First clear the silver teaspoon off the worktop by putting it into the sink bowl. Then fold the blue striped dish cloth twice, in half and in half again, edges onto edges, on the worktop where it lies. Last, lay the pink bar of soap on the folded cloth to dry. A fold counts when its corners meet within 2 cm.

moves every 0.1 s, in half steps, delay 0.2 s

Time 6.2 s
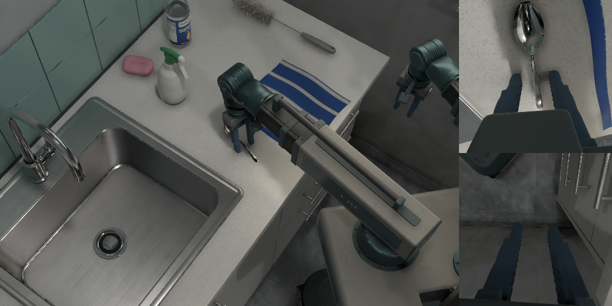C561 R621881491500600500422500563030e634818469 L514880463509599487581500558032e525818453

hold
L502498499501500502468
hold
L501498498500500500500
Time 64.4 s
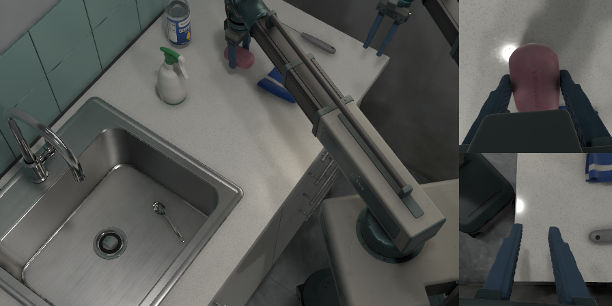C561 R599860525467585459422500562030e628806527 L513869526500600500558500581053e525806503

L585496479
L581496478
L573496480
L559496482
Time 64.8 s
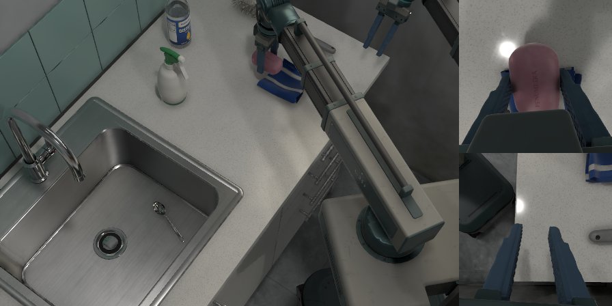C561 R599860525467585459422500562030e628806527 L532869522500600500558500581053e542806498

L542496486
L523496492
hold
hold
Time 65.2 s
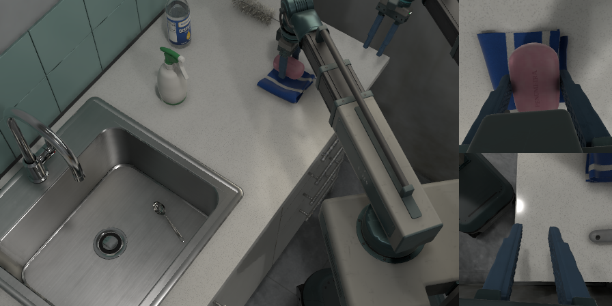C561 R599860525467585459422500562030e628806527 L545869518500600500558500581053e553806493

hold
R501502498 L501502498
R501516498e499518502 L501514498e500518500
R501530498e498534501 L501530498e500534500
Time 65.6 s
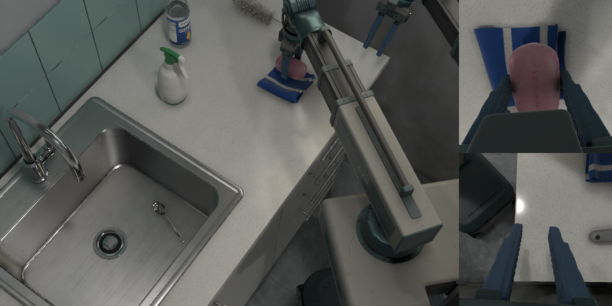C561 R599860525467585459422500562030e628806527 L546869518500600500558500581053e553806493

R499540498e498542501 L500540500e500542500
R499538498e499542502 L500538500e500542500
R501524498e499528502 L501524498e500528500
hold
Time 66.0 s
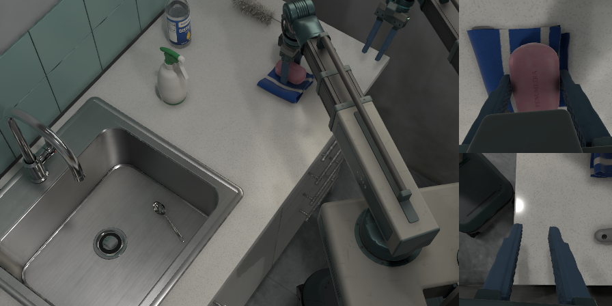C561 R599866525467585459422500562030e628813527 L546876518500600500558500581053e553813493

L501496498
hold
hold
L501498498500500500516
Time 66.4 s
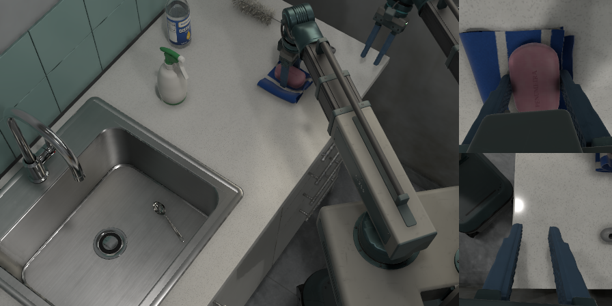C561 R599869525467585459422500562030e628816527 L546879517500600500558500581053e553816493

hold
hold
L500498500
hold
hold
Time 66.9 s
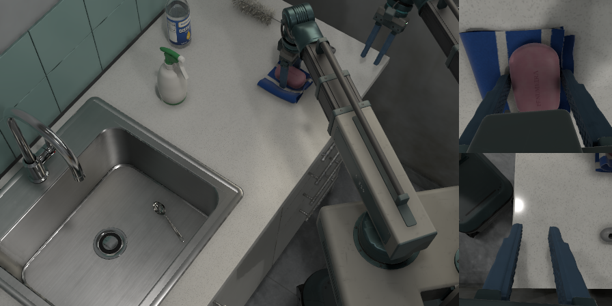C561 R599869525467585459422500562030e628816527 L546879517500600500558500581067e553816493

L501498498
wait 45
R500494500 L501496498
R500486500e499488502 L501486498e500488500
R501470498e499472502 L499470498e500472500
R501454498e501462502 L499454498e500462500
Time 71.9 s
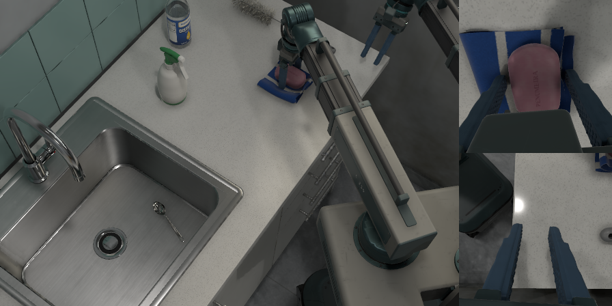C561 R599869525467585459422500562030e628816527 L546879518500600500558500581069e553816493

R501442498e502456508 L501442498e500456500
R501438498e505456509 L502438499e500456500
R502442499e502456506 L502440499e500456500
R500446500e499456504 L502442499e500456500
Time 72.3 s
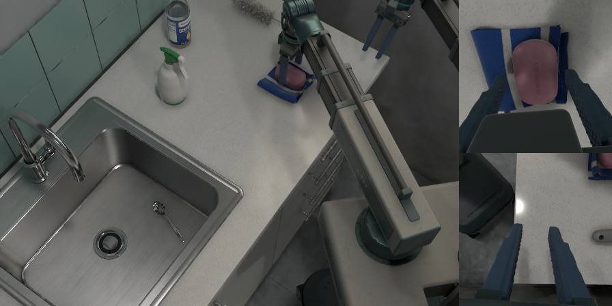C561 R599861525467584458422500562030e629808527 L546871517500600500558500581069e553808493

R499444498e499456502 L501440498e500456500
R501444498e501456502 L501440498e499456498
R501452498e498456499 L499446498e500456500
R501466498e495464495 L499460498e500464500
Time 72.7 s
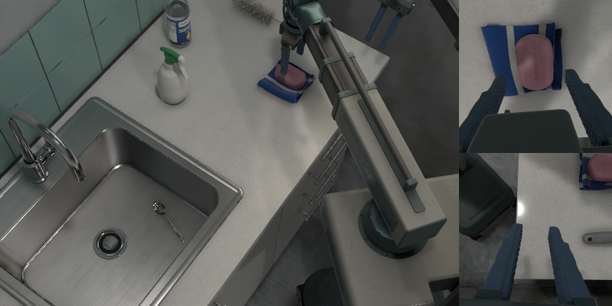C561 R599851525466584457422500562030e629798528 L546861518500600500558500581069e553798493

hold
hold
hold
hold
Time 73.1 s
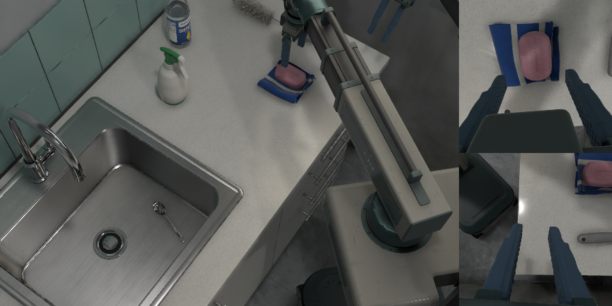C561 R599844525467585459422500562030e628791527 L546854517500600500558500581069e553791493

hold
hold
hold
hold
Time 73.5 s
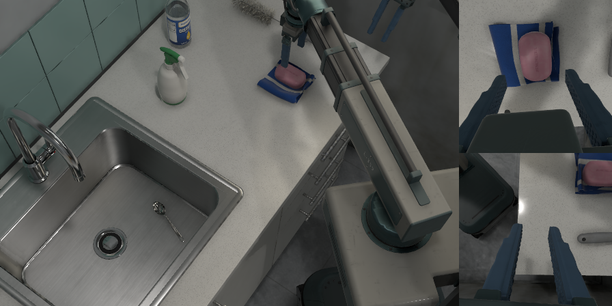C561 R599845525467585459422500562030e628791527 L546854518500600500558500581069e553791493

hold
hold
hold
hold
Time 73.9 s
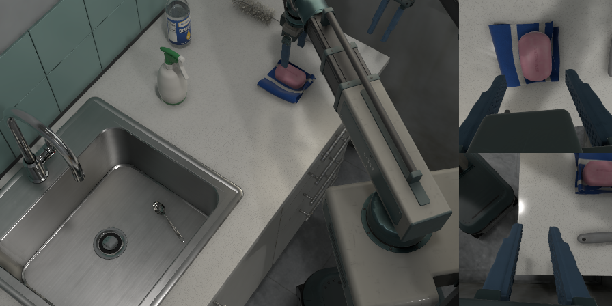C561 R599845525467585459422500562030e628791527 L546854518500600500558500581069e553791493

done
